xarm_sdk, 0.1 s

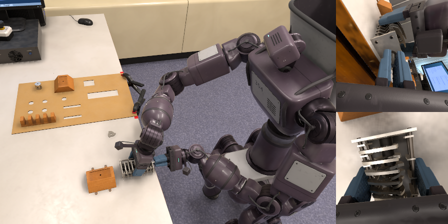R 728 7 807, 34 0 -94, -1 -100 -1, 70. L 637 6 801, 100 -1 1, -1 -49 87, 8. Camera 869 633 1734, -27 -67 -69, -95 30 8
right.set_servo_cartesian([727.9, 6.6, 806.5, -179.6, -20.1, -0.5])
right.set_gripper_position(629)
left.set_servo_cartesian([637.3, 6.3, 801.3, 89.6, -29.5, 89.6])
left.set_gripper_position(70)

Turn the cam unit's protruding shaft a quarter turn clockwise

right.set_servo_cartesian([727.7, 6.2, 806.5, -179.6, -20.1, -0.5])
right.set_gripper_position(591)
left.set_servo_cartesian([637.3, 6.7, 800.2, 89.5, -32.0, 89.7])
left.set_gripper_position(0)
